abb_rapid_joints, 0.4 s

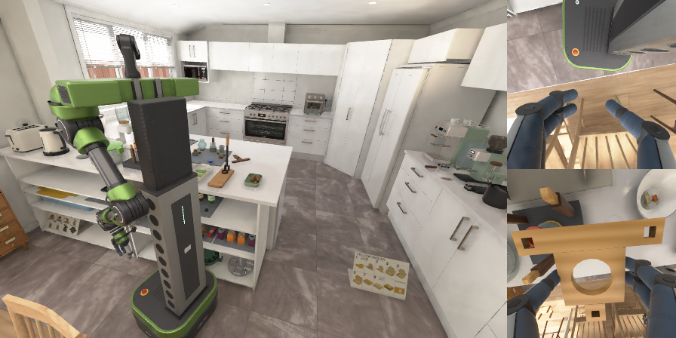R joints 14 22 120 17 -106 163, 550 -307 1122, -1 0 -100, -98 -22 1, 83, tips 0 -50 145, 12 50 146, -12 50 146. L joints -5 -51 116 3 -105 5, 36 219 762, 0 0 -100, -100 0 0, 40, tips 0 29 145, 12 -28 146, -12 -28 146. Torso joints 688. Base. Camera -915 584 1675, 44 -78 -44, -86 -51 4
T_ROB_R: MoveAbsJ [14.0,22.4,120.2,17.2,-105.8,163.3], vmax, fine, tool0;
T_ROB_R: g_MoveTo 83.3;
T_ROB_R: Set_thumb [0.0,-50.2,145.0];
T_ROB_R: Set_index [11.5,50.2,146.4];
T_ROB_R: Set_middle [-11.5,50.1,146.3];
T_ROB_L: MoveAbsJ [-4.6,-50.8,115.8,3.0,-104.9,4.5], vmax, fine, tool0;
T_ROB_L: g_MoveTo 39.6;
T_ROB_L: Set_thumb [0.0,28.8,145.0];
T_ROB_L: Set_index [11.5,-27.9,146.4];
T_ROB_L: Set_middle [-11.5,-27.9,146.4];
Set_torso [687.9];
Set_base [0.0,0.0,0.0];

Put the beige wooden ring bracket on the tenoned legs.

T_ROB_R: MoveAbsJ [14.1,34.7,102.1,18.9,-100.4,159.5], vmax, fine, tool0;
T_ROB_R: g_MoveTo 68.4;
T_ROB_R: Set_thumb [0.0,-14.5,139.2];
T_ROB_R: Set_index [11.5,20.4,142.5];
T_ROB_R: Set_middle [-11.5,20.3,142.4];
T_ROB_L: g_MoveTo 39.9;
T_ROB_L: Set_thumb [0.0,29.1,145.1];
T_ROB_L: Set_index [11.5,-27.3,146.5];
T_ROB_L: Set_middle [-11.5,-27.3,146.5];
Set_base [0.1,0.0,0.0];
